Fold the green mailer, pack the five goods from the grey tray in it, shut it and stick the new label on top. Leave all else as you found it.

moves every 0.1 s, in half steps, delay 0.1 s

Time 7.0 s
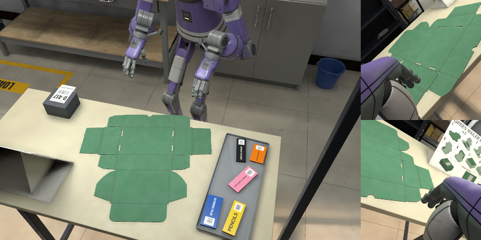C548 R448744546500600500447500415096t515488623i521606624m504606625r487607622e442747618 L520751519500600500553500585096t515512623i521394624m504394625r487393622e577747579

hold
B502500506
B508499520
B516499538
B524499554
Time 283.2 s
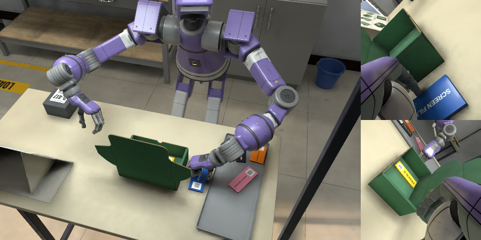C548 R411738452489594467595500470043t515518624i521575625m504576625r488576622e395726536 L514780423494599489596502471035t515489624i515422625m506456563r490458557e594722466

L501430502t501485498i501514498r500499499
L498416501e511460494
L486412505t501486499
L470422510i502514498
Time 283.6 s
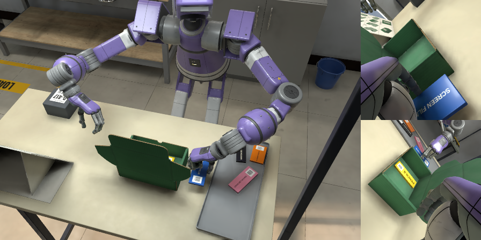C548 R411738452489594467595500470043t515518624i521575625m504576625r488576622e395726536 L514768423494599488596503471036t515489624i515421625m506455563r490457556e596717465

L443446518502502499500
L423468524502504499500t501486499i502513498
L413490525503504500500
L408496525501504502500e439498474
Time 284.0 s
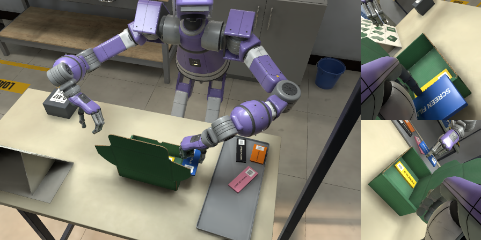C548 R411738452489594467595500470043t515518624i521575625m504576625r488576622e395725536 L501756427494599489595502470036t515489624i516422625m506455563r490457556e587714460

L410500524e437496478
L410500527e434498480
L410498527e432500484
L411502529e431502485
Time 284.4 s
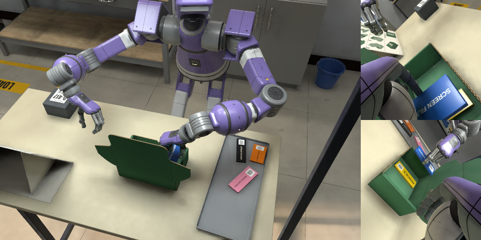C548 R411738452489594466595500470043t515518624i521575625m504576625r488576622e395725536 L485755432494599490595503469036t515489624i516422625m506455563r490457556e576713456

L408502528e426500489
L413512525e425504495
L425530520e434514500
L444552513e451524505
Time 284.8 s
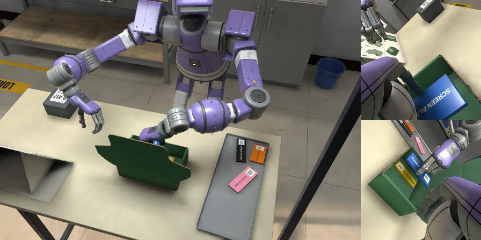C548 R411738452489594467595500470043t515518624i521575625m504576625r488576622e395726536 L466756438494599490595503469036t515489624i516422625m506455563r490457556e561713454

L469556506
L490546500
L502528499
hold
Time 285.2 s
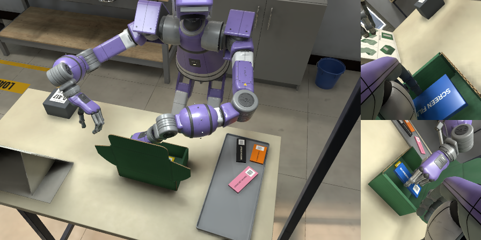C548 R411738452489594467595500470043t515518624i521575625m504576625r488576622e395726536 L459767439494599490595503469036t515489624i516422625m506455563r490457556e554718455

hold
hold
L500514500
L500530500
L500548500
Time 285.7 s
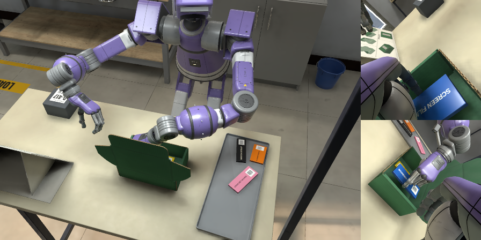C548 R411738452489594467595500470043t515518624i521575625m504576625r488576622e395726536 L459770439494599490595503469036t515489624i516422625m506455563r490457556e554720456

L499556498
L499550498
L499532498
L502516499
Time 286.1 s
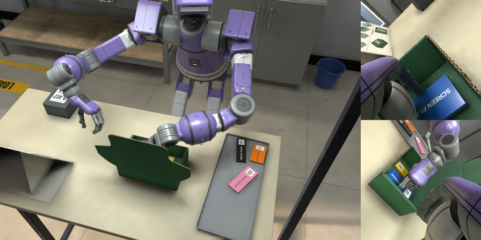C548 R411738452489594467595500470043t515518624i521575625m504576625r488576622e395726536 L458779439494599490595503469036t515489624i516422625m506455563r490457556e553725458

L500510500
hold
hold
hold
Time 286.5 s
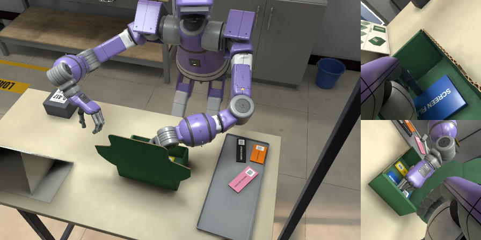C548 R411738452489594467595500470043t515518624i521575625m504576625r488576622e395726536 L458781439494599490595503469036t515489624i516422625m506455563r490457556e552726458

Lt501493500i500506500
Lt500501500i500501500
Li500499500
Lt500502500i500499500
Lt500502500i500498500
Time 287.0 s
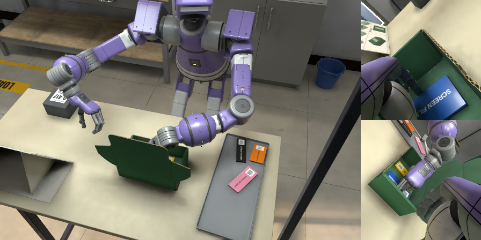C548 R411738452489594467595500470043t515518624i521575625m504576625r488576622e395726536 L458781439494599490595503469039t515491624i515420626m506455563r490457556e552726458

Lt500502500i500497500
Lt500504500i500493500m500501504r500501504
Lt500502500m500501506r500501505
Lm500500507r500501506
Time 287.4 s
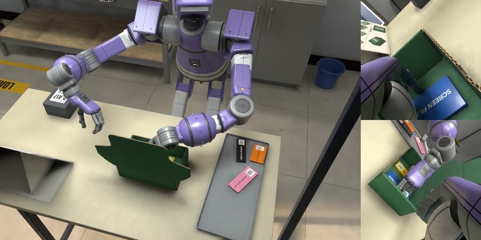C548 R411738452489594467595500470043t515518624i521575625m504576625r488576622e395726536 L458781439494599490595503469044t515494624i515415626m506456565r490458558e552726458

Lm500500506r500501505
Lt500499500m500500505r500501505
hold
Lm500500502r500501502
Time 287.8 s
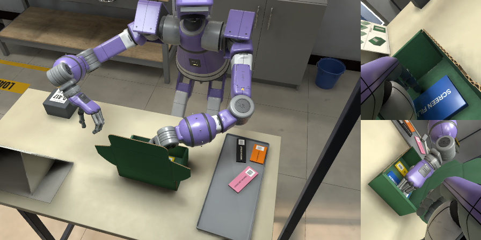C548 R411738452489594467595500470043t515518624i521575625m504576625r488576622e395726536 L458781439494599490595503469045t515495624i515413626m506456573r490459564e552726458

hold
hold
L501478502
L502452503e509472488
L505424504e513456485
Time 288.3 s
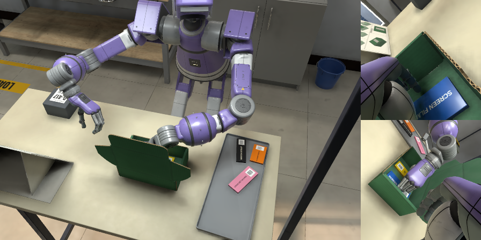C548 R411738452489594467595500470043t515518624i521575625m504576625r488576622e395726536 L459778439494599490595503469045t515494624i515413626m506456574r490460566e553726458

L514412502
L533412497500504500500
L558426490
L578446483500506500500
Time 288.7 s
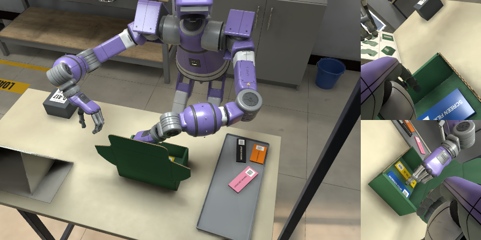C548 R411738452489594467595500470043t515518624i521575625m504576625r488576622e395726536 L463761439493599489594503467045t515494624i515413626m506456574r490460566e557717455

L590470479500508500500
L597484475500508500500e577490508
L600492473500508500500e577492514
L600498473500508500500e572496518
